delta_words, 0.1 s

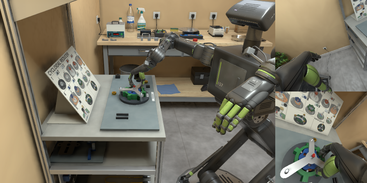R 0 543 1119, -4 100 -5, -89 -2 45, 38, tips 15 20 124, 24 73 125, 6 73 125, -10 40 66, -22 39 59. L 277 356 508, 0 100 0, 94 -1 34, 96, tips 15 12 123, 21 -106 124, 4 -106 125, -13 -107 122, -28 -104 102. Base. Camera 618, 0 46 89, 100 -1 0

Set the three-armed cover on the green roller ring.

R left 1 up 10 open 4t500499500i500502500m500503500r500500499l500500500 L right 0 tipaway 0 B500500500
